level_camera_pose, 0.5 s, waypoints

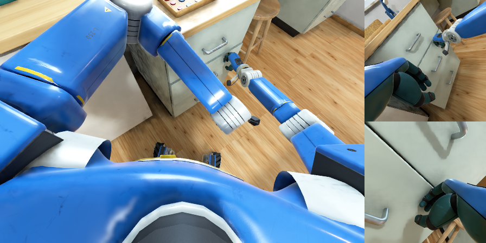R 254 634 603, -13 83 54, -20 -56 81, 20, tips 15 29 124, 21 64 126, 4 64 125. L 124 487 254, 0 100 9, 2 9 -100, 15, tips 15 -32 124, 21 -62 125, 4 -62 125. Base. Camera 1091, 0 93 36, 100 0 0
R564659401487583554480444581020t500500500i500500500m500500500 L531622314500600509502509400015t500500500i500500500m500500500 B500500500

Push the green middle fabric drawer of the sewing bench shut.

R563659402487583554480444581022i500502500 Li500500499
